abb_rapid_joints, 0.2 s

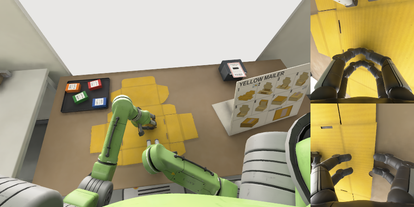R joints -59 -42 33 112 129 116 18, 244 -24 745, 25 0 -97, -97 -1 -25, 46, tips 18 -30 131, 18 32 131, -18 32 131, -18 -30 130. L joints -21 -11 21 97 63 -118 -24, 394 -27 756, 1 -42 -91, -1 91 -42, 0, tips 19 2 145, 18 -6 146, -18 -5 146, -18 4 145. Torso joints 669. Base. Camera 94 -9 1499, 49 -7 -87, -13 -99 0
T_ROB_R: MoveAbsJ [-59.3,-42.1,32.8,111.7,129.0,116.4,17.8], vmax, fine, tool0;
T_ROB_R: g_MoveTo 45.8;
T_ROB_R: Set_thumb [18.3,-30.1,130.8];
T_ROB_R: Set_index [18.4,31.6,130.7];
T_ROB_R: Set_middle [-18.4,31.6,130.7];
T_ROB_R: Set_ring [-18.4,-30.4,130.4];
T_ROB_L: MoveAbsJ [-20.7,-11.3,21.0,96.8,63.3,-118.4,-23.9], vmax, fine, tool0;
T_ROB_L: g_MoveTo 0.0;
T_ROB_L: Set_thumb [18.7,2.4,144.8];
T_ROB_L: Set_index [18.4,-6.3,146.1];
T_ROB_L: Set_middle [-18.4,-4.8,145.9];
T_ROB_L: Set_ring [-18.4,4.0,145.3];
Set_torso [669.2];
Set_base [0.0,0.0,0.0];

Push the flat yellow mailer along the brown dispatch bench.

T_ROB_R: MoveAbsJ [-59.0,-42.0,32.5,111.5,128.7,115.4,18.1], vmax, fine, tool0;
T_ROB_R: g_MoveTo 42.5;
T_ROB_R: Set_index [18.4,28.6,131.7];
T_ROB_R: Set_middle [-18.4,28.0,131.7];
T_ROB_R: Set_ring [-18.4,-30.8,130.4];
T_ROB_L: MoveAbsJ [-20.7,-11.2,20.8,96.5,63.2,-118.3,-23.9], vmax, fine, tool0;
T_ROB_L: Set_thumb [18.6,-26.6,123.1];
T_ROB_L: Set_index [18.4,36.9,110.4];
T_ROB_L: Set_middle [-18.4,37.8,110.3];
T_ROB_L: Set_ring [-18.4,-37.1,111.3];
